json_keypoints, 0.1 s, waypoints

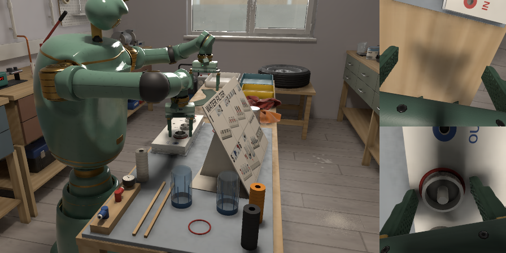R 404 28 64, 0 0 -100, -97 -25 0, 68. L 436 351 173, 0 0 -100, -100 0 0, 110. Base. Camera 708 -1091 539, -22 91 -36, 97 23 0
{"right": {"points": [403.6, 28.1, 184.0, 446.4, 39.1, 64.0, 360.9, 16.7, 64.0]}, "left": {"points": [436.7, 350.5, 293.3, 371.5, 350.4, 173.4, 501.5, 350.6, 173.2]}, "base": [0.0, 0.0, 0.000]}

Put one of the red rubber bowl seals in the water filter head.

{"right": {"points": [403.3, 27.9, 194.0, 446.0, 39.5, 74.1, 361.4, 16.2, 73.9]}, "left": {"points": [443.4, 342.1, 288.3, 397.2, 341.7, 168.2, 490.2, 342.2, 168.4]}, "base": [0.0, -0.1, 0.000]}
